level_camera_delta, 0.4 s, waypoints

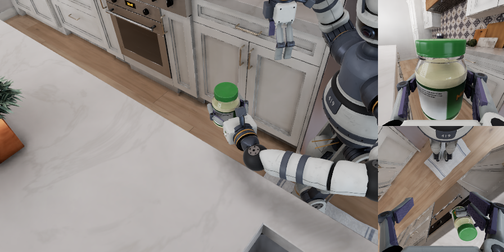R 213 546 785, 0 100 0, 8 0 -100, 113. L 51 677 682, -28 9 96, 96 0 28, 81. Camera 762, -7 75 66, 100 9 0

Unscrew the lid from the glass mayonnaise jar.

R466522485500500501487 L551513547500518500490
